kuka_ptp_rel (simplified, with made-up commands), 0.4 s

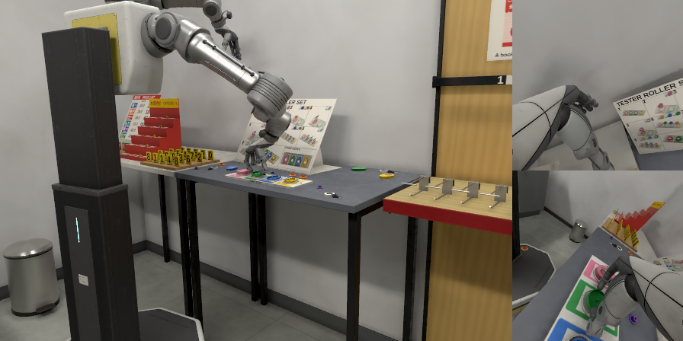R joints -4 61 -25 120 77 -56 -48, 390 -330 879, -3 0 -100, 25 97 -1, 23, tips 15 23 122, 18 74 124, 7 49 68, -11 47 60. L joints 115 37 -89 78 -95 72 -112, 674 -41 1348, 0 0 -100, -100 0 0, 104, tips 9 10 133, 25 -112 135, 7 -113 135, -11 -113 131. Torso joints 891. Base. Camera -953 -1141 1196, 84 51 -19, 51 -86 -3

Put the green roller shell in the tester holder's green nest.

R: PTP_REL {A1 -0.13, A2 -0.34, A3 -0.14, A4 -0.37, A5 -0.36, A6 0.30, A7 0.17}
R: GRIP(7.5)
